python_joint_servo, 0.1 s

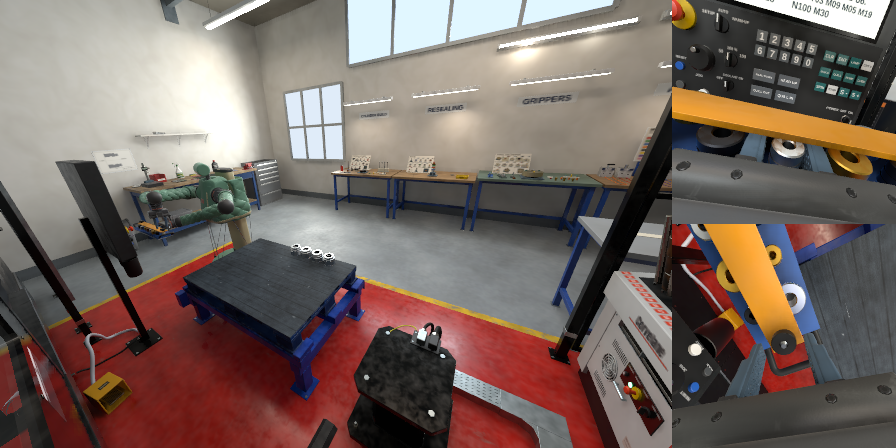R joints 101 -19 -81 60 90 -98 -1, 717 451 967, 9 0 -100, -98 18 -9, 46. L joints 103 62 -118 136 -19 -76 -73, 736 264 917, 100 0 9, 0 -100 0, 31. Torso joints 453. Base. Camera 1289 2332 1537, -77 -51 -39, -53 85 -5
right.servo_j([1.755, -0.324, -1.420, 1.051, 1.578, -1.706, -0.010])
right.gripper.move(0.046)
left.servo_j([1.793, 1.088, -2.063, 2.378, -0.328, -1.329, -1.267])
left.gripper.move(0.031)
torso.move(0.453)
base.move(0.000, 0.000, 0.000)

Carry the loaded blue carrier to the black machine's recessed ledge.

right.servo_j([1.740, -0.320, -1.427, 1.061, 1.568, -1.697, -0.005])
left.servo_j([1.798, 1.090, -2.058, 2.380, -0.326, -1.329, -1.268])
torso.move(0.454)
